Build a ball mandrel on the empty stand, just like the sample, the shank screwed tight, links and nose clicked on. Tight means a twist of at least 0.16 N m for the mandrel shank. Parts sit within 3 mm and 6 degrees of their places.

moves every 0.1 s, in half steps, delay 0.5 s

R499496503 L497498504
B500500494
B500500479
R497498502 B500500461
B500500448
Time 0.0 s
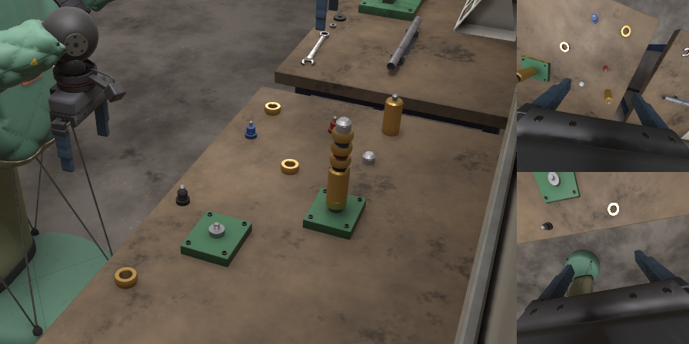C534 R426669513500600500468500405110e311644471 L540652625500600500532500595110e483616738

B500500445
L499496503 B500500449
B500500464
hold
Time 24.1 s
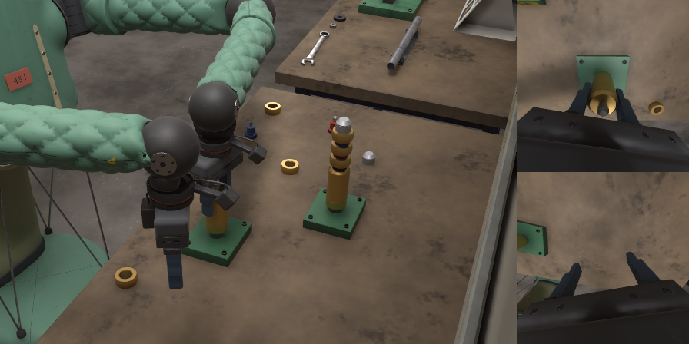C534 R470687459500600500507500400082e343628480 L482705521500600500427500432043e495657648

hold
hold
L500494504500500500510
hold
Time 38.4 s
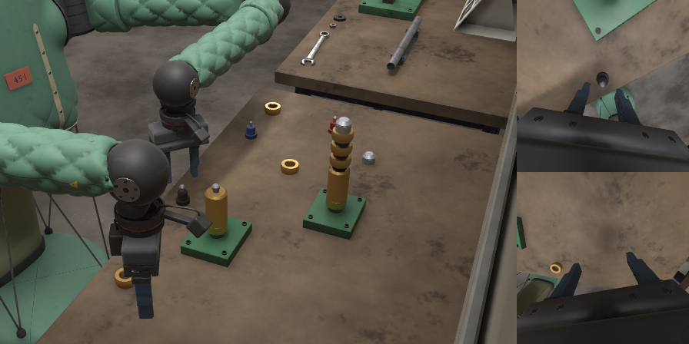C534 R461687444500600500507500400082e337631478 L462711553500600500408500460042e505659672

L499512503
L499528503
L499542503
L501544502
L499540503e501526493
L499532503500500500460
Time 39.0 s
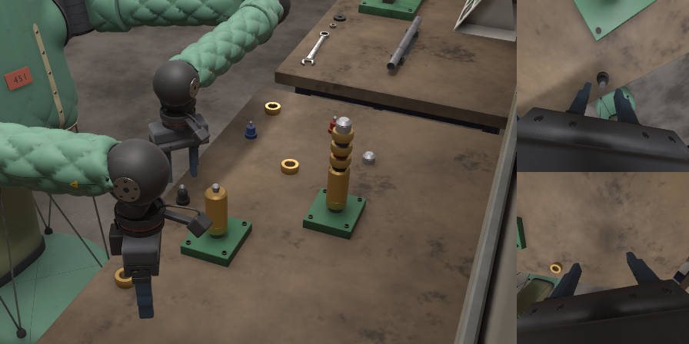C534 R461687444500600500507500400082e337631478 L462712553500600500408500460042e505660672

L499516503500500500460
L499506503500500500460
L499500503499500498468
hold
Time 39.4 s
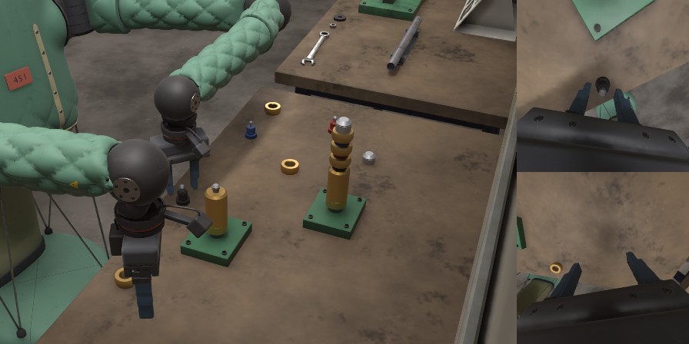C534 R461687444500600500507500400082e337632478 L462721553500600500408500460042e506665672

hold
hold
hold
L499480503
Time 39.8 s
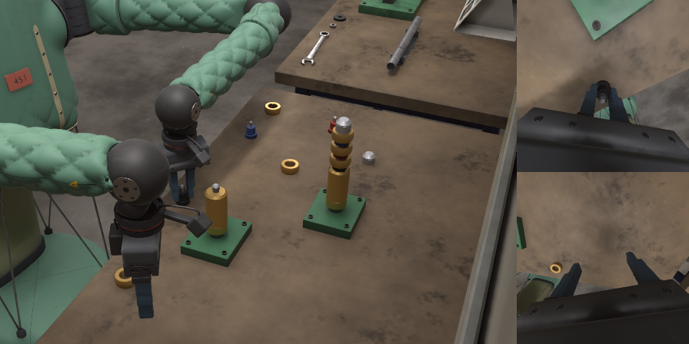C534 R461687444500600500507500400082e337632478 L462723553500600500408500460022e506666672

L502456499
L507428487498496501500
L513412474498494501500e488464475
L520404466500492500500e483456466
L525402459500492500500e479456459
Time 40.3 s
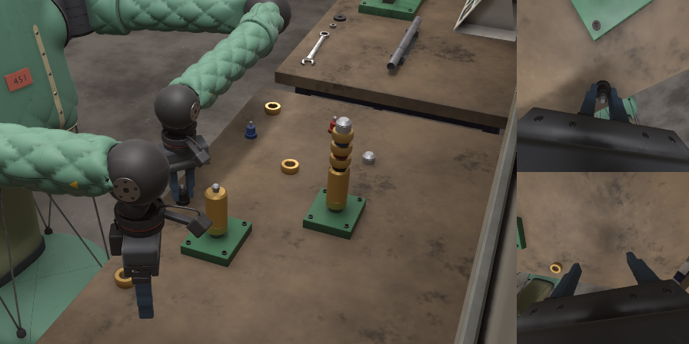C534 R461687444500600500507500400082e337632478 L462723553500600500408501460022e506665672

L527410458500490500500e478466457
L531408453500490500500e475464452
L533418448499490498500
L537428436499490498500
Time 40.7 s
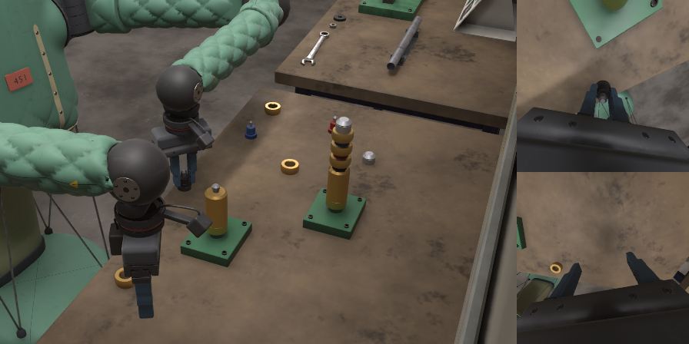C534 R461686444500600500507500400082e337631478 L465706548500600500410500457022e504657669

L541456429499490498500
L543476426499490498500e464500424
L538492440499492498500e468504435
L528496459e475508447
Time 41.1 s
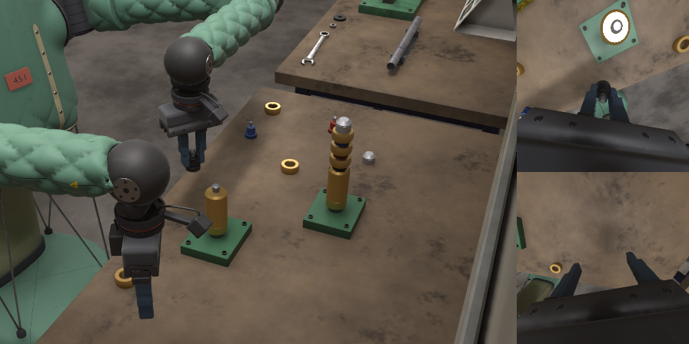C534 R461687444500600500507500400082e337631478 L472689538500600500413500451022e499648661

L514498483e486512467
L503496496e491508480
L499496503
hold
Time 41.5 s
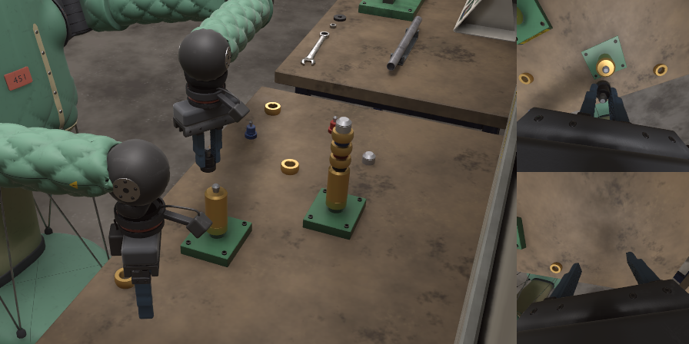C534 R461687444500600500507500400082e337631478 L480683524500600500416500445022e493645649

L499500503
L499512503
L499526503499498503500
L499530503
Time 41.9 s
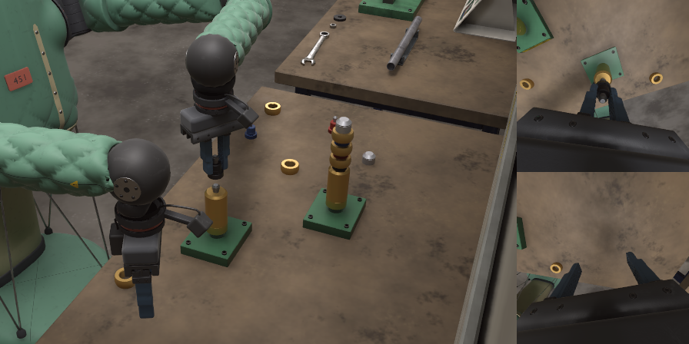C534 R461686444500600500507500400082e337631478 L482683521501600500417501445022e492645647

L500524504
L499520503
L497516504
L497512504
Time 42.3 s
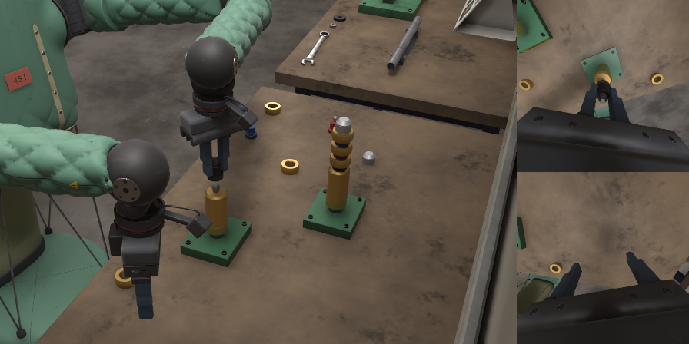C534 R461687444500600500507500400082e337631478 L482686521500600500417500445022e492647647

L499508503
L499508503
L499512503
L499518503
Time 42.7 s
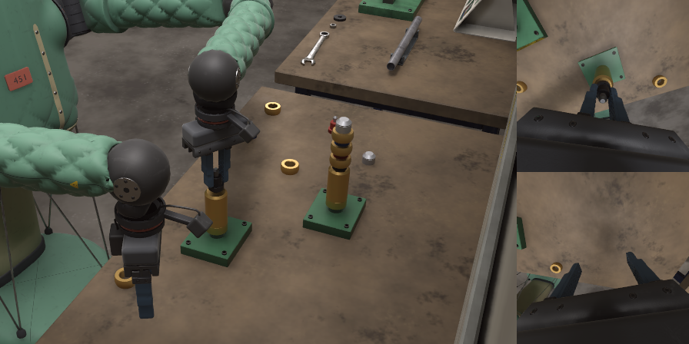C534 R461687444500600500507500400082e337631478 L482691521499600500417499444022e493650647

L499522503
L499522503
hold
hold
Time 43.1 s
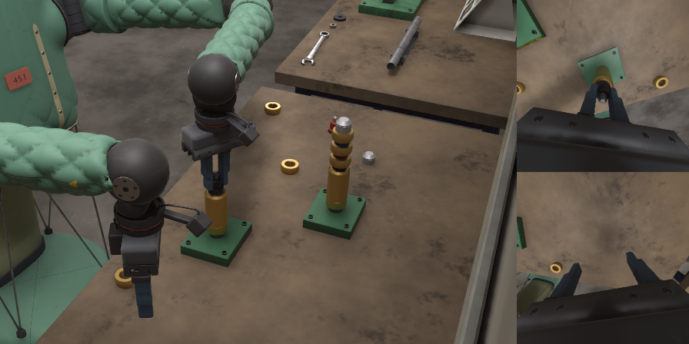C534 R460686444500600500507500400082e337631478 L482692521500600499417499444022e494651647

L499512503e496510489
L499508503
L499502503
L499496503
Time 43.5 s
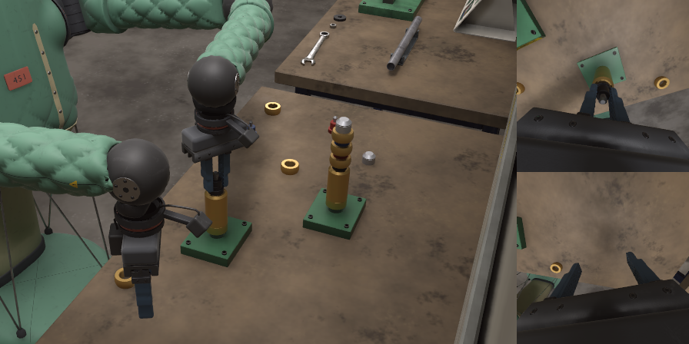C534 R461687444500600500507500400082e337631478 L482693521500600500417500444022e494652647

L499494503
L499492503
L499490503
hold
hold
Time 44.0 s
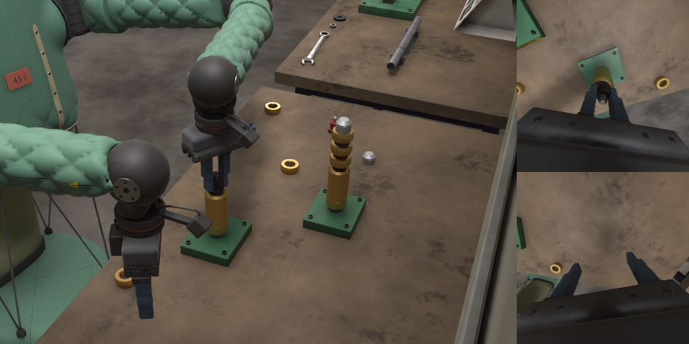C534 R461687444500600500507500400082e338632478 L482693521500600500417500444022e493651647

L499494503
L499496503500500500515
L499498503
hold
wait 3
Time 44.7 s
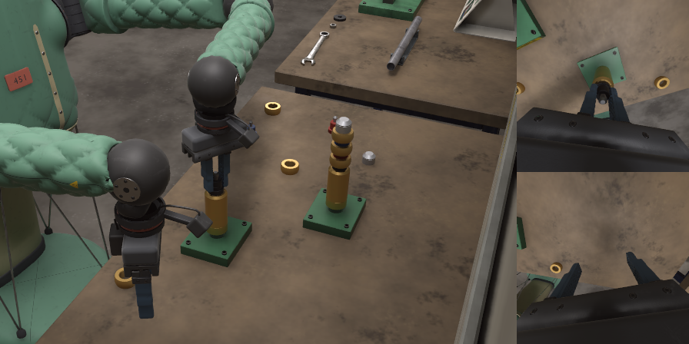C534 R461687444500600500507500400082e337631478 L482693521500600500417500444022e493651647

L499474503
L497448502500500500505
L483426494e476472470
L464424481500500500517e467468457
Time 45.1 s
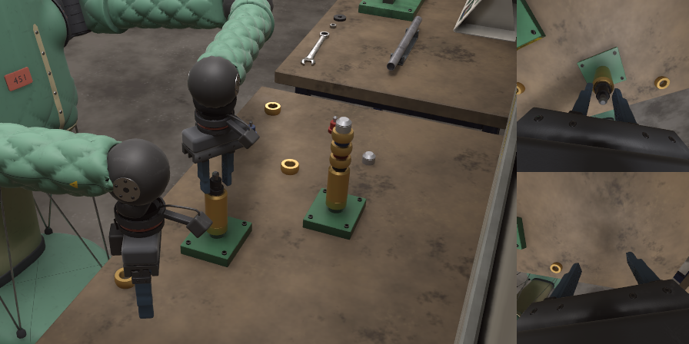C534 R461687444500600500507500400082e337631478 L482693521500600500417500444037e493651647

L439452461e457478439
L418490447500502500507
L410526440
L417546446499500498503
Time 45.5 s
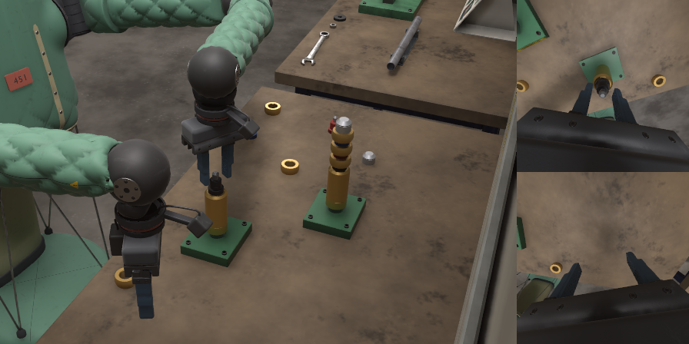C534 R461687444500600500507500400082e337631478 L481685520499600500417500444037e492647646

L428562453e464538435
L434574459498500501500e467542441
L438584463e470550446
L445590467e473560447
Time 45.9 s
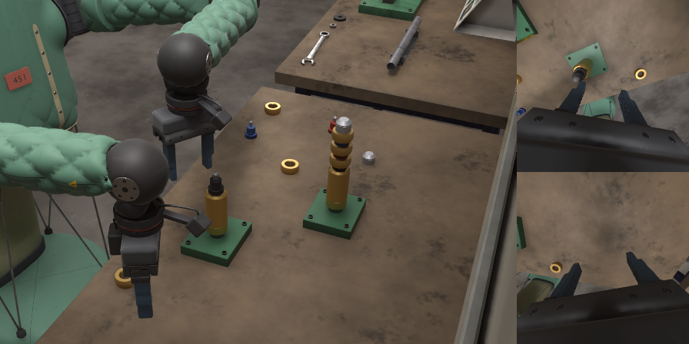C534 R460687444500600500507500400082e337631478 L466681510500600500417500445061e484644634

L448592467e471562448
L450588468e469562449
L462568478e473548460
L472548486
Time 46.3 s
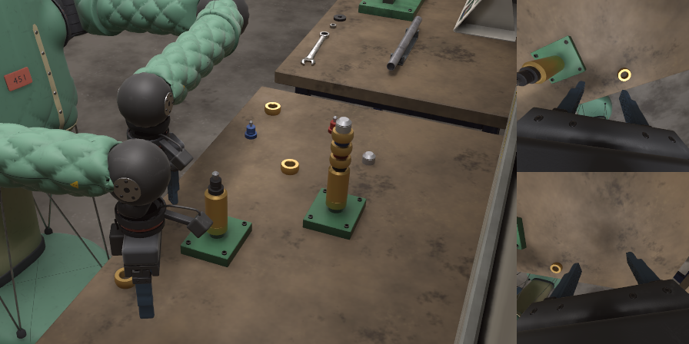C534 R461687444500600500507500400082e337631478 L453696500500600500417500445064e479650624

L486520496
hold
L499496503
hold
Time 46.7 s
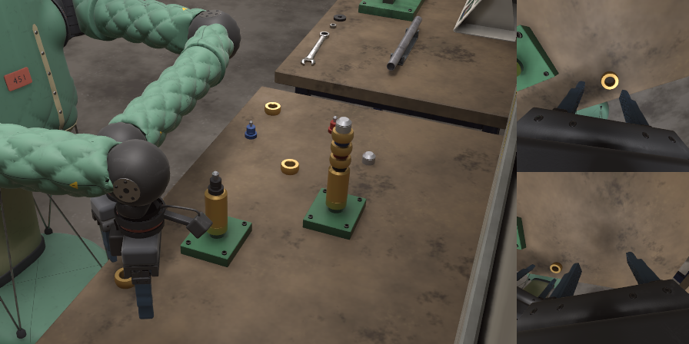C534 R461687444500600500507500400082e337631478 L443714493500600500417500445064e474660617

hold
hold
L499514503
L502530503
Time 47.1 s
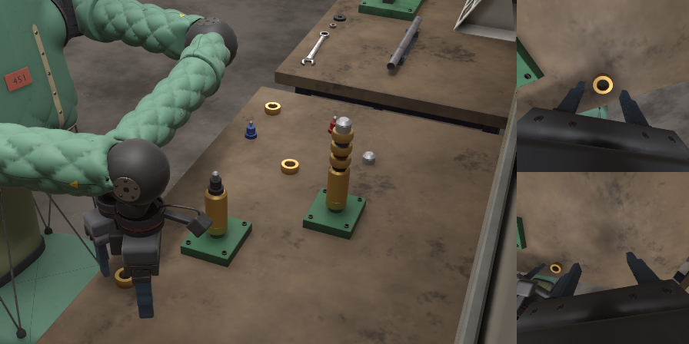C534 R461687444500600500507500400082e337631478 L442717492500600500417500445064e474661616

L502540503
L499534503500500500460
L497524504500500500460
L499508503500500500460
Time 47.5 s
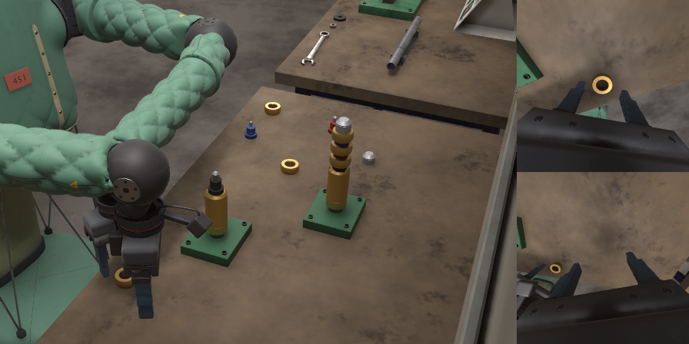C534 R461687444500600500507500400082e337631478 L441718492500600500417500445064e474662616

L499498503500500500460
L499496503500500500490
L499496503500500500490
L499496503499500498490
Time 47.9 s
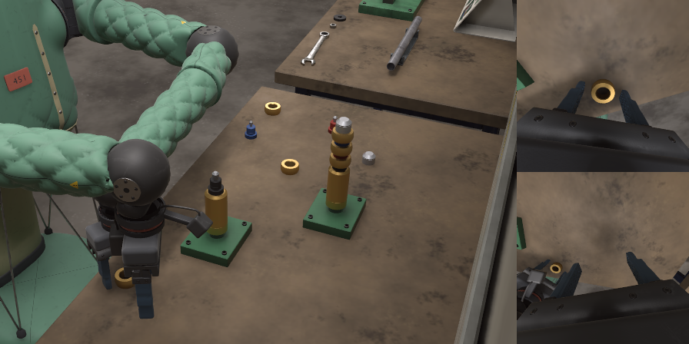C534 R461687444500600500507500400082e337631478 L442726492500600500417500445052e474667615

hold
hold
hold
L502476503e490496490
L506452506e491486491
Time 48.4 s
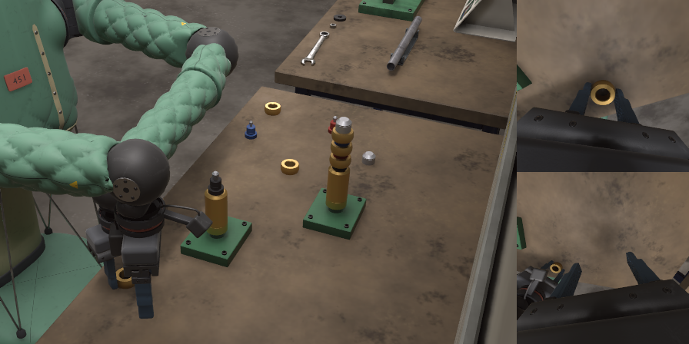C534 R461687444500600500507500400082e337631478 L442726492500600500417500445042e474667615

L518426515e498474501
L528414526e506468515
L541404532e511466519
L547402535e512468521
L548408537e512466525
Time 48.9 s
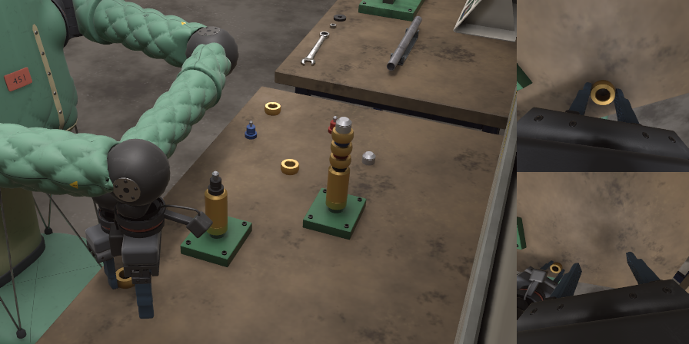C534 R461687444500600500507500400082e337631478 L442724492500600500417500445042e474664616

L548410537e510468522
L552410540e510468522
L558416543e512472525
L564430549e518480531
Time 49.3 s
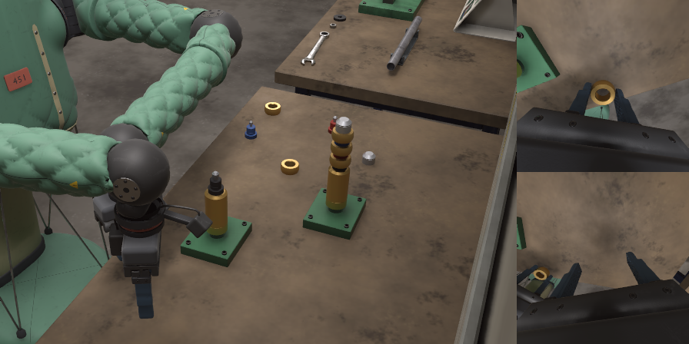C534 R461687444500600500507500400082e337631478 L449707497500600500417500445042e478655622

L574440555500498500500e522488536
L579464559e528500542
L580482556e528508542
L566494548e522512531
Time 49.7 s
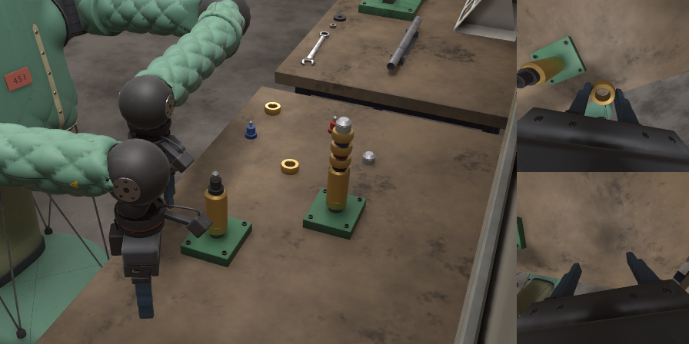C534 R461687444500600500507500400082e337631478 L459689505500600500417500445042e482646630

L545496535e513512516
L520496519
hold
hold
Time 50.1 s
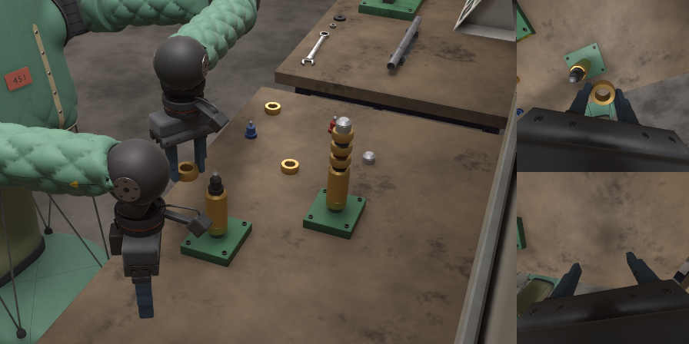C534 R461687444500600500507500400082e337631478 L474680515500600500417500444042e489643642

hold
L500514504
L500530504
L499540503
